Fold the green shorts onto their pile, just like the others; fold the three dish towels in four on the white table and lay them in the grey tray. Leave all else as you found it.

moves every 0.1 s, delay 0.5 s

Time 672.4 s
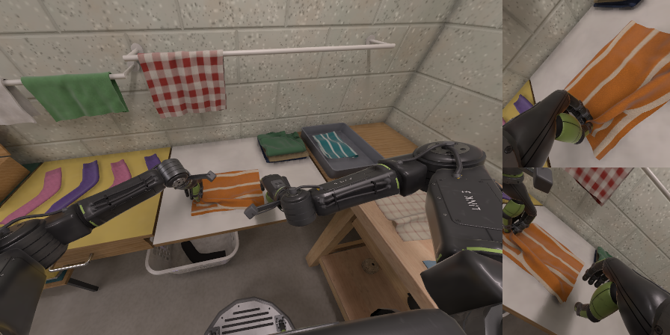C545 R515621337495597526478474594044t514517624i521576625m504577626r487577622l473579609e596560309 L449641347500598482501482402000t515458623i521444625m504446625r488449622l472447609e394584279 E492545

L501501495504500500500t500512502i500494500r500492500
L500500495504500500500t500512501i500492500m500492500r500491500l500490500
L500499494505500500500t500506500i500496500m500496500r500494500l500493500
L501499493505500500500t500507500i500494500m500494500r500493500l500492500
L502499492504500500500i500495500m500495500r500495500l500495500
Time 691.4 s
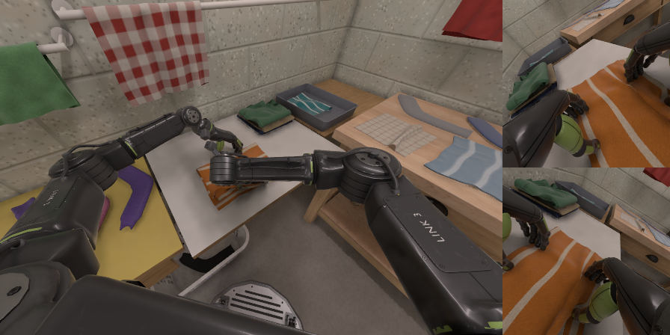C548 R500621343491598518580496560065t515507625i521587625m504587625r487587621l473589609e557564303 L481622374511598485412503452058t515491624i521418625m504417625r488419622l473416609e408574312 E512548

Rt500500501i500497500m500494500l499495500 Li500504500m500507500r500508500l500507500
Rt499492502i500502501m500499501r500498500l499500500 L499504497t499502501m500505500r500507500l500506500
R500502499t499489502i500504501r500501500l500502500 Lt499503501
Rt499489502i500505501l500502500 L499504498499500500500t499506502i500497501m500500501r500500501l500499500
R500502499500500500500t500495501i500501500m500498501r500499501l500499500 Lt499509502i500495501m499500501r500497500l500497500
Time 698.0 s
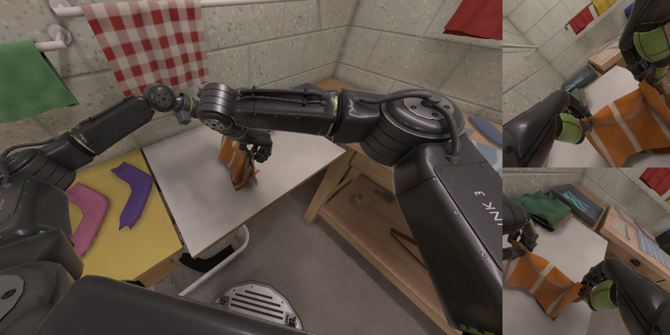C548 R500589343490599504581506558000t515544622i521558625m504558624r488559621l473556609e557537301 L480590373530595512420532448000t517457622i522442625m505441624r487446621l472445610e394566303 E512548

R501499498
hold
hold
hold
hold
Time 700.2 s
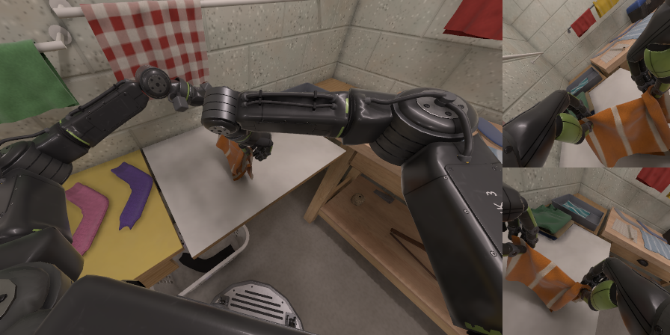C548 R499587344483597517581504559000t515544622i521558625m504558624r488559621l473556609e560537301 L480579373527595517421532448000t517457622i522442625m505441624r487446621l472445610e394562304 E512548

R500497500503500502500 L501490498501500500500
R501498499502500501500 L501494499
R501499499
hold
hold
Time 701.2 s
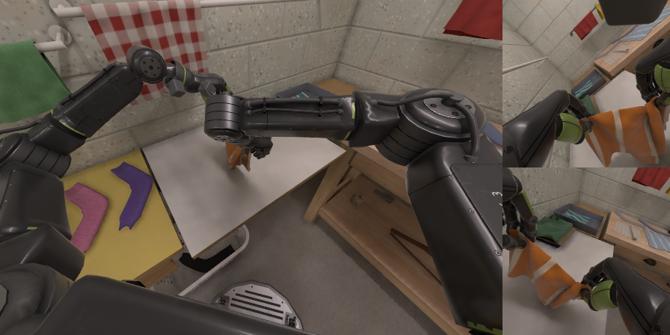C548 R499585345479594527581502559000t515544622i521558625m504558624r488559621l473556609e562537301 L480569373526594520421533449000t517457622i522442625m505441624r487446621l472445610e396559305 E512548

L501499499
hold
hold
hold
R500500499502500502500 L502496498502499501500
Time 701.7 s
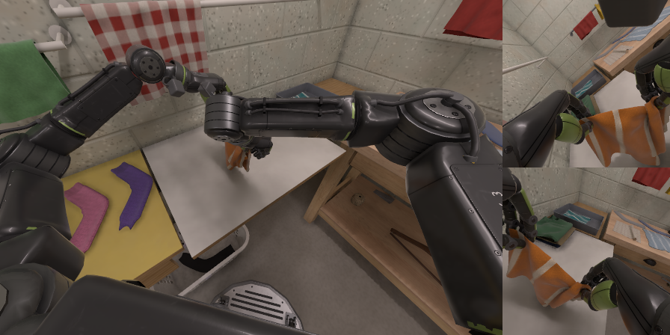C548 R499585345479594527581502559000t515544622i521558625m504558624r488559621l473556609e562537301 L480569373526594520421533449000t517457622i522442625m505441624r487446621l472445610e395559305 E512548

R499501500504501503500 L502493497504498502500
R499501501505501504500 L502491497505498503500
R499501502505501504500 L502491497505498504500
R499502503506501504500 L502491497505498504500
R499503502506501505500 L502491497506498504500
R498503503507500505500 L502491497506498504500
R498503504508500505500 L503492496506497504500
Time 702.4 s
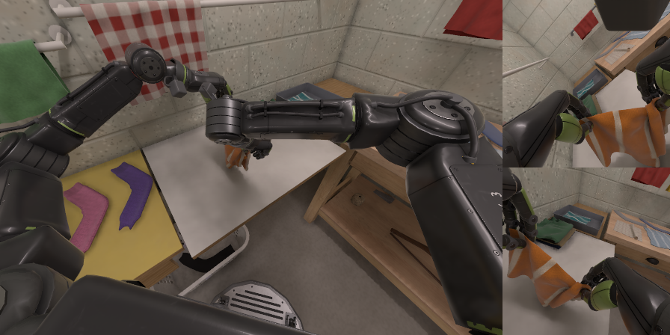C548 R498586346476592530581502558000t515544622i521558625m504558624r488559621l473556609e563537301 L480568373523594524421533449000t517457622i522442625m505441624r487446621l472445610e395558305 E512548

R497504503508500505500e501515502 L503494496506497504500
R497504503507500505500e502517502 L503494496506498504500
R498503504507500504500 L502494497506498504500
R498503504507500504500 L503495497506498504500
R497504503507500504500 L503495496506498503500
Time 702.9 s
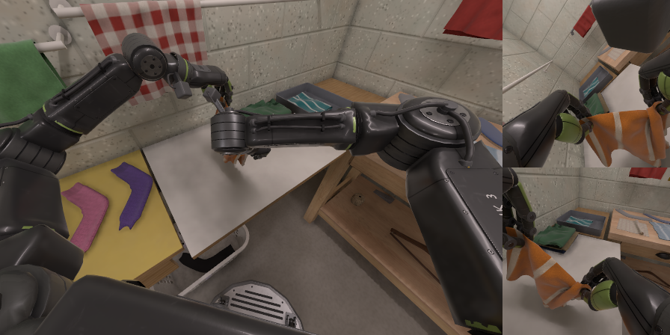C548 R496587349469586541582502557000t515544622i521558625m504558624r488559621l473556609e564540301 L480564373515593534420532449000t517457622i522442625m505441624r487446621l472445610e395556305 E512548

R498503503506500504500 L502495496505498503500
R498502503506500504500 L501497497504498503500
R498502503505500503500e498513501 L502498497504498502500
L502498498
L501498498501500501500
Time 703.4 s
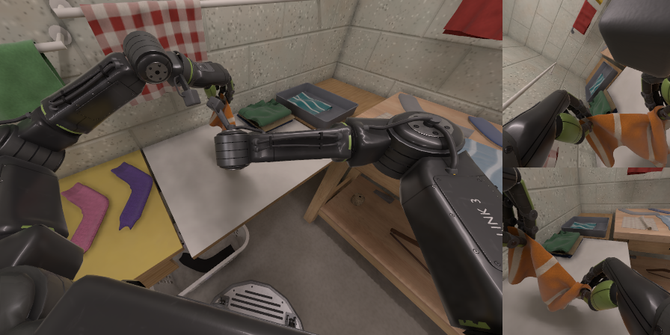C548 R494589352463577552582501558000t515544622i521558625m504558624r488559621l473556609e566546302 L481562372507589545420532449000t517457622i522442625m505441624r487446621l472445610e396554306 E512548

hold
hold
hold
R501499499
hold
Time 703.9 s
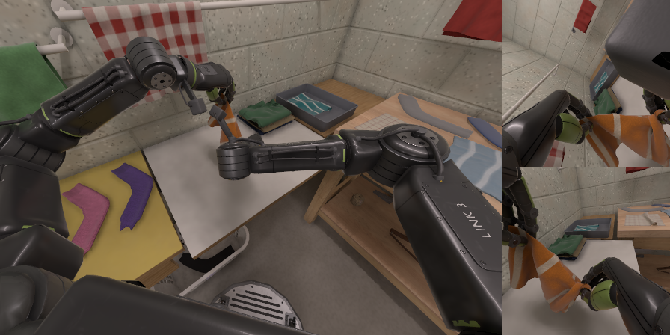C548 R493592354459571558582500558000t515544622i521558625m504558624r488559621l473556609e566551302 L481562371503586551421533449000t517457622i522442625m505441624r487446621l472445610e396554306 E512548

hold
hold
hold
hold
hold
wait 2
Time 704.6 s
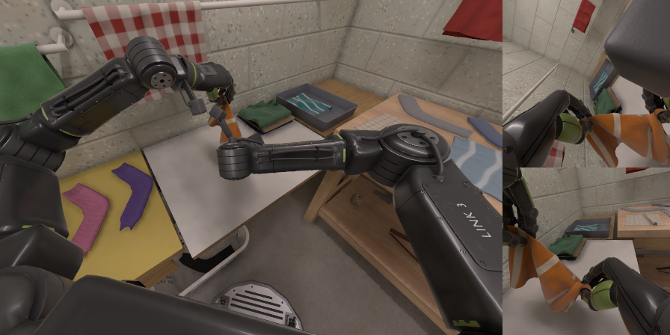C548 R493592354459571557582500558000t515544622i521558625m504558624r488559621l473556609e566551302 L481562371502586551420532449000t517457622i522442625m505441624r487446621l472445610e396554306 E512548

Rt500502499r500501501
Rt500497500i499498499m500501500r500502501l500503500
Rt500491502i500502500m500503501r500503501l500506500
Rt500489503i500504501m500504501r500503500l500506500
Rt500491502l500506500
hold
Rt500490500i500508500m500508500r500508500l500508500
Rt500492500l500508500
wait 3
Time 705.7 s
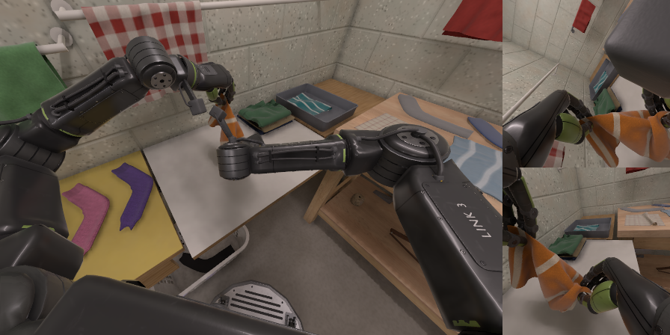C548 R493592354459571557582500558013t515534624i521561626m504561625r488562622l473563609e566551302 L481562371502586551420532449000t517457622i522442625m505441624r487446621l472445610e396554306 E512548

hold
Rt500492500i500508500m500508500r500507500l500508500
hold
Ri500506500m500506500
Rr500502500l500501500
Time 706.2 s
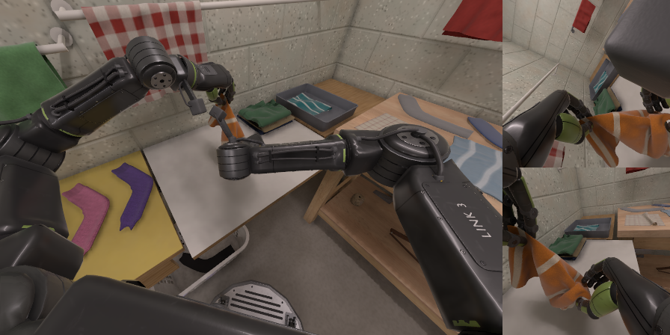C548 R493592354459571557582500558029t515525624i521569626m504569625r487570622l473572609e566551302 L481562371502586551420532449000t517457622i522442625m505441624r487446621l472445610e396554306 E512548

hold
hold
Rt500495500i500505500m500505500r500505500l500505500
hold
hold
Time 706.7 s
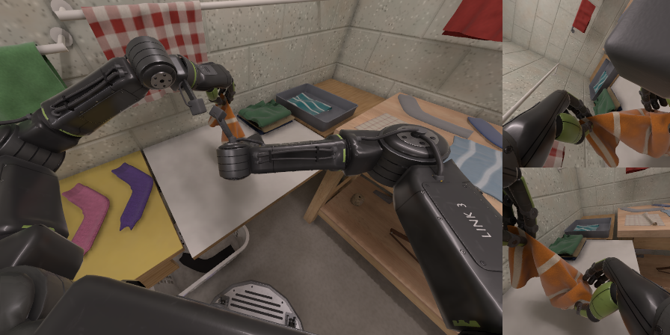C548 R493592354459571557582500558044t515518624i521577626m504577625r487577622l473579609e566551302 L481562371502586551420532449000t517457622i522442625m505441624r487446621l472445610e396554306 E512548

hold
hold
hold
hold
hold
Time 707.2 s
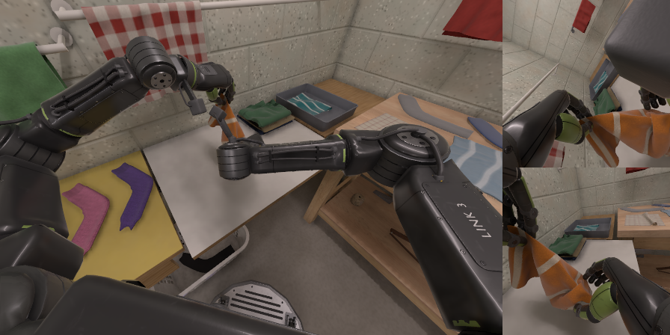C548 R493592354459571557582500558052t515514624i521581626m504581625r487581622l473583610e566551302 L481562371502586551420532449000t517457622i522442625m505441624r487446621l472445610e396554306 E512548

hold
hold
hold
hold
hold
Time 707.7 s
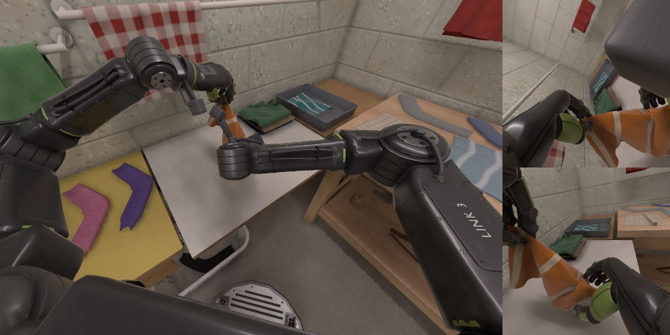C548 R493592354459571557582500558055t515512624i521582626m504582625r487582622l473584609e566551302 L481562371502586551420532449000t517457622i522442625m505441624r487446621l472445610e396554306 E512548

hold
hold
hold
hold
hold
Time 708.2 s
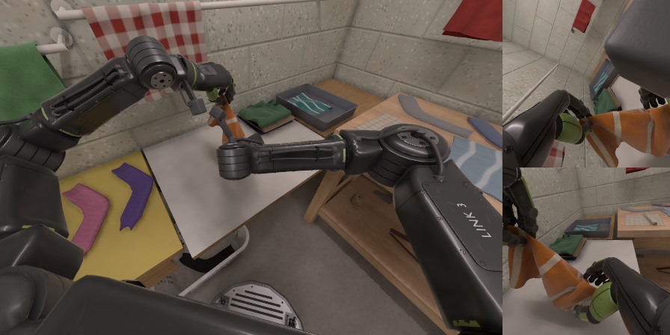C548 R493592354459571557582500558055t515512624i521582626m504582625r487582622l473584609e566551302 L481562371502586551420532449000t517457622i522442625m505441624r487446621l472445610e396554306 E512548

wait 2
R500500500t500496500i500504500m500503500r500504500l500503500
R499501502t500495500i500505500m500504500r500505500l500505500
R498502505m500504500
R497502506e495509500 L501499499
R496503507e495514500
R496503507e494513500 Le499500500
R497502505e496510500
R499503502e497510500
R500498501e497505500
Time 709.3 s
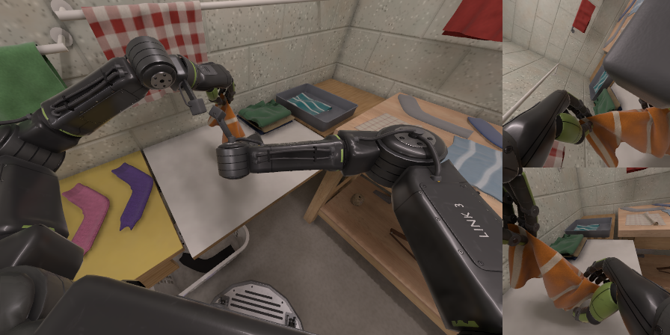C548 R492593355459571557582500558063t515508624i521586626m504585625r487586622l473589609e565552302 L481562371502586551420532449000t517457622i522442625m505441624r487446621l472445610e396554306 E512548

hold
hold
Rt500505500i500496500m500495500r500495500l500497500
hold
Rt500505500i500496500m500495500r500495500l500497500
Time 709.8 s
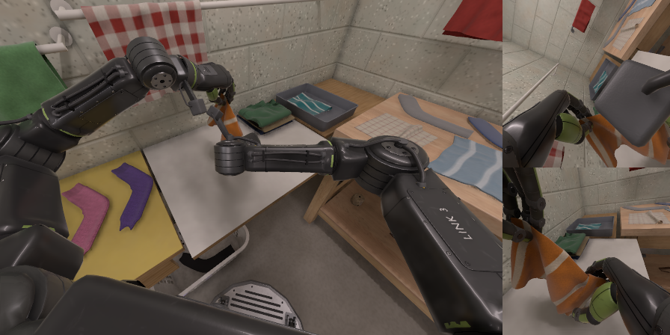C548 R490594358459571557582500558064t515508624i521586626m504586625r487587622l473589609e563558302 L481562371502586551420532449000t517457622i522442625m505441624r487446621l472445610e396554306 E512548

Ri500499500m500499500r500495500l499494500
Rt501509499i500496499m500498499r500495500l500493500
Rt500502500i500498500m500499500r500496500
Rt501508500i500495500m500496500r500496500l500497500
Rt500502500i500495500m500496500
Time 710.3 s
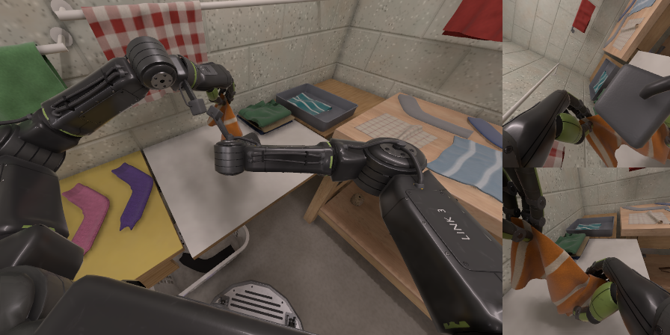C548 R490595359459571557582500558056t515512624i521583626m504582625r487582622l473586609e563559302 L481562371502586551420532449000t517457622i522442625m505441624r487446621l472445610e396554306 E512548

Rt500504500i500490500m500490500r500495500l500496500
Rt499503500i500495500m500495500r500495500
Rt500509500i500491500m500491500r500490500l500491500
Rt500510500i500495500m500495500r500495500l500490500
Rt500511500i500490500m500490500r500490500l500489500
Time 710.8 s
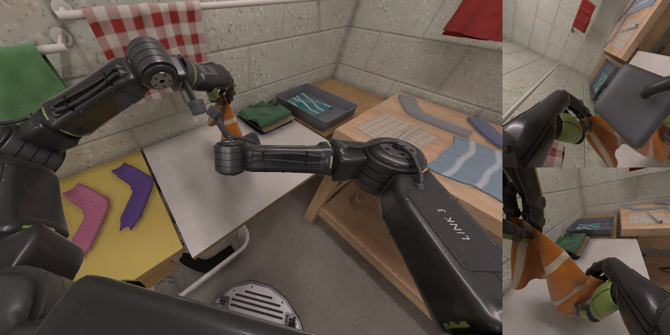C548 R490595359459571557582500558045t515519624i521578625m504578625r487576622l473578609e563559302 L481562371502586551420532449000t517457622i522442625m505441624r487446621l472445610e396554306 E512548

Rt500503500i500496500m500497500r500496500l500495500
Rt501508497i500494498m500497499r500494500l500496500
Rt502517494i499490497m500495498r500495500l500495500
Rt502521492i499488496m500493498
Rt501514495
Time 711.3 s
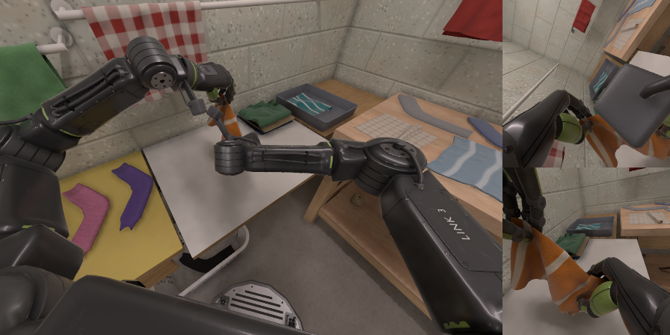C548 R490594359459571557582500558023t515529624i521567625m504567625r487566622l473567610e563559302 L481562371502586551420532449000t517457622i522442625m505441624r487446621l472445610e396554306 E512548

Rt501511496
Rt501512495m500497499r500499500
Ri500491497m500496499r500498500l500499500
Rt501512495
Rl500499500
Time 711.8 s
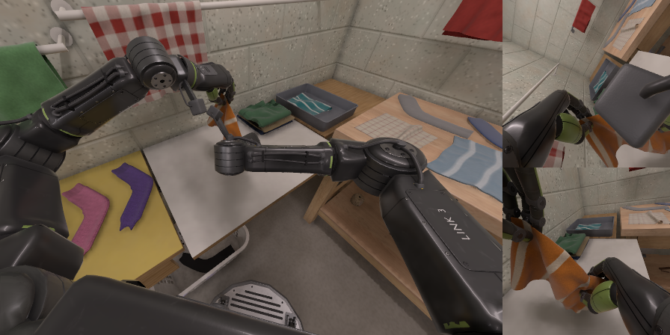C548 R490594359459571557582500558002t516542621i520557624m504559624r487558622l473559610e563559302 L481562371502586551420532449000t517457622i522442625m505441624r487446621l472445610e396554306 E512548

Rt501513495m501496499r500499500l500499500
Ri499490497l500499500
Rl500499500
Rt501514494m500496498r500499500l500498500
Ri500489496m500495498
Rr500499500
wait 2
R502498496499500499500t501515494 L501499499500500498500
R504497493497501497500 L500501499499501496500
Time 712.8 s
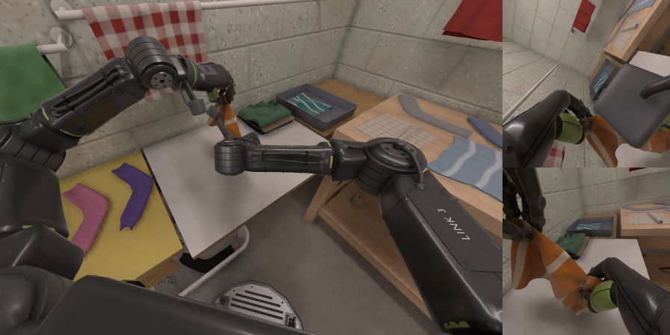C548 R490594359459571558582500558001t516542622i520558625m504558624r487554622l473556610e563559302 L481562371502586551420532449000t517457622i522442625m505441624r487446621l472445610e396554306 E512548

R506496491495501496500 L499503499499502495500
R506496490493500496500i500488496r500499500 L499503499499502494500
R507496490493500495500 L500504499498502494500
R507496489493500495500l500499500 L500506500497502494500
R506495489492500495500 L500507500497502494500
R507495490492500494500m500495498 L499508500497502495500
R506495490492500494500t501516493 L499508500496503495500
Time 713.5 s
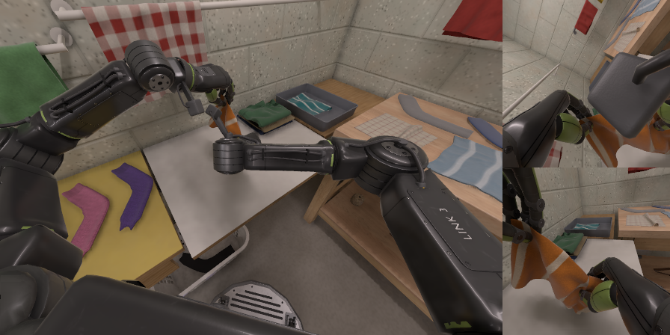C548 R491594357462574556582500557001t517542622i521558625m504557624r487554622l473555609e563557302 L481562371506586550421535449000t517457622i522442625m505441624r487446621l472445610e394556304 E512548

R506494490491500494500e496485500 L499509500495503496500e499503498
R506494491491500494500e495478500 L499511501494503496500
R506494492491500493500e493481500 L499512501494504496500
R504495493491500494500e493482499 L499513501494504496500
R503494494492500494500e493481498 L499513501495503496500
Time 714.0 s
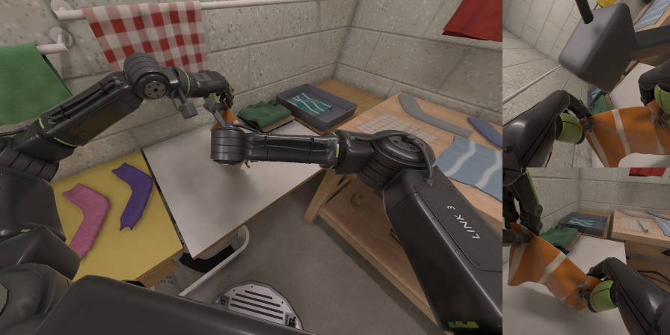C548 R495593351470585543582500557001t517542622i522558625m504557624r487553622l473555609e563554303 L481567372518587545424542450000t517457622i522442625m505441624r487446621l472445610e392558302 E512548

R504495495492500494500e490487499 L500513501494503497500
R503494496492500494500e492490499 L500509501495503497500
R502496497492500495500e491491499 L501510500495502498500
R502496497493500495500e490492499 L500510500495502499500
R501496497494500496500e489493499 L500509500495502499500
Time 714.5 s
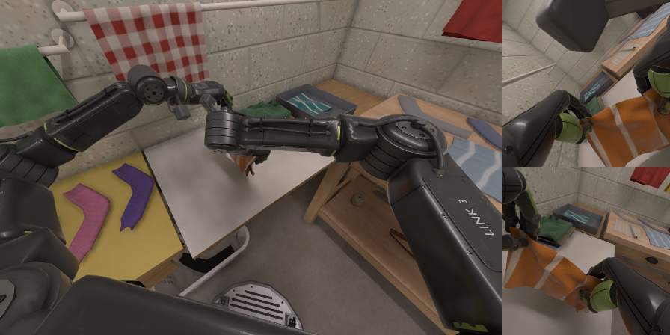C548 R498591346480594528582500557000t517542622i522558625m504557624r487553622l473554609e561546302 L480573372528590534424542451000t517457622i522442625m505441624r487446621l472445610e391561300 E512548

R501497498495500496500e491491498 L500507500495502499500
R502498499497500498500 L501504499
R501498499
hold
R501498498500500500500
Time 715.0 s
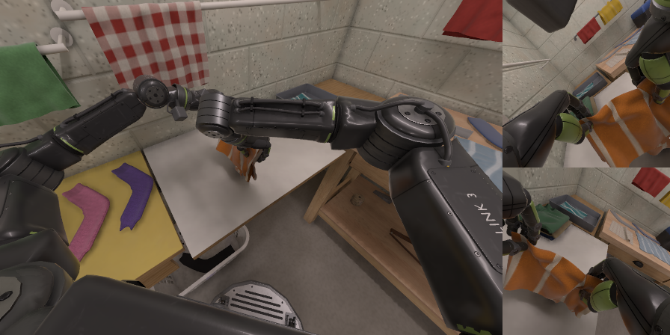C548 R500589344490599514582500557000t517542622i522558625m504557624r487553622l473554609e556539302 L480580373534591523423541450000t517457622i522442625m505441624r487446621l472445610e392563301 E512548

hold
hold
hold
hold
R501499499
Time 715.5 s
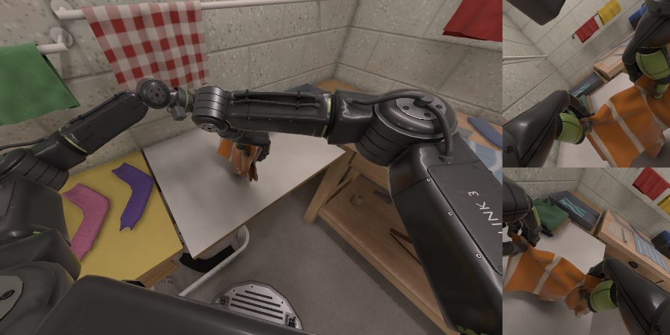C548 R500588344494599509582500557000t517542622i522558625m504557624r487553622l473554609e554537301 L480582373535592519423539450000t517457622i522442625m505441624r487446621l472445610e392564301 E512548

hold
Rt500515494 L500498499
R502496498t500508497i499492497m500497499r500502500l499502500 L501495498501500501500
R502494498501500500500t499494501i499503500m500505501r500508500l499508500 L501493498
R502493498t498487502i499507500m500508501r500513500l500511500 L502492497502499502500
R503493497t498485502i499509500m500509500r500508499l500510500 L501492497503499502500
R503493497501500501500t499485501i500511500m500510500r500511500l499512500 L501492498503499502500
R502494497t500492500i500506500m500506500r500507500l500508500 L501492498502499501500
